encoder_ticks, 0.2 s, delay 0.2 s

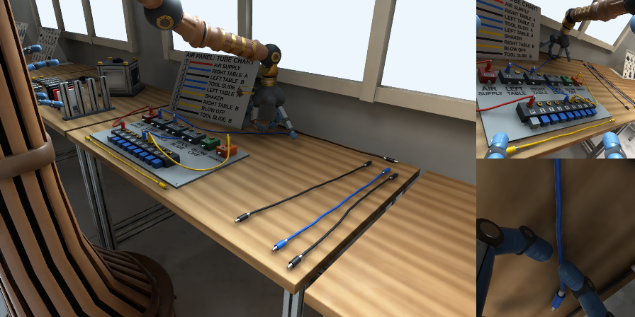R joints -33 40 69 50 -39 -72 -8, 729 -195 25, 0 0 -100, 99 -14 0, 16, tips 0 -18 163, 146 0 158, 0 18 163, -146 0 158. L joints 13 -56 33 98 126 -90 33, 123 297 244, 84 -55 1, -19 -26 95, 195, tips 0 110 179, 110 0 179, 0 -109 179, -109 0 179. Torso joints 622. Camera -220 -1006 505, 63 64 -44, 72 -70 0
1677,2502,2828,2621,1606,1230,1954,16,0,-18,163,146,0,158,0,18,163,-146,0,158,2196,1413,2424,3161,3480,1026,2429,195,0,110,179,110,0,179,0,-109,179,-109,0,179,622

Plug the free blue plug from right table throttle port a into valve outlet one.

1641,2486,2847,2665,1619,1215,1943,16,0,-18,162,146,0,158,0,18,163,-146,0,158,2196,1414,2423,3161,3480,1026,2429,195,0,110,179,110,0,179,0,-110,179,-110,0,179,622
